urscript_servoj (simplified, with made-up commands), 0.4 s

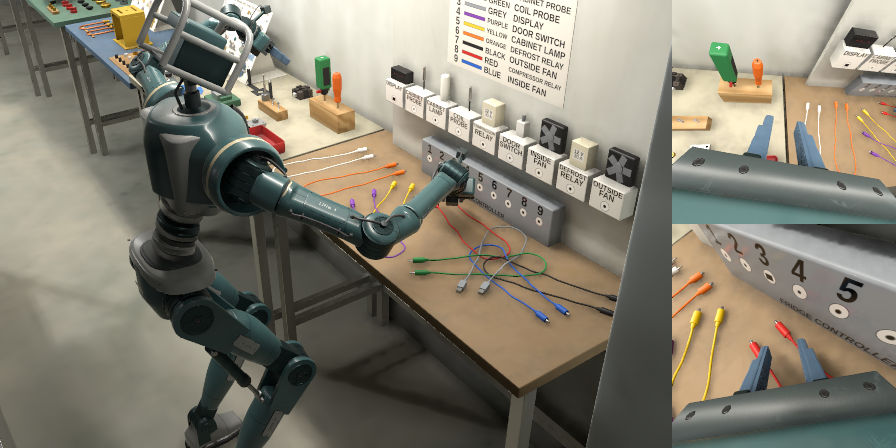R joints 56 42 -49 72 -95 59 -34, 641 -228 41, 46 53 -71, 75 -66 0, 37. L joints 135 86 -104 113 -88 73 18, 468 388 303, 70 -14 -70, -20 -98 0, 30. Torso joints 329. Base. Camera -488 -1530 1021, 43 74 -53, 85 -52 -4
right: servoj([0.9826, 0.7284, -0.8595, 1.2647, -1.6593, 1.0230, -0.5979])
right: rq_move(169)
left: servoj([2.3480, 1.4938, -1.8157, 1.9677, -1.5360, 1.2755, 0.3131])
left: rq_move(185)
set_torso([0.329])
set_base([0.000, 0.000, 0.0000])

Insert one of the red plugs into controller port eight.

right: servoj([1.0121, 0.6576, -0.8780, 1.1846, -1.6800, 1.0126, -0.6099])
right: rq_move(162)
set_base([0.000, 0.000, -0.0001])
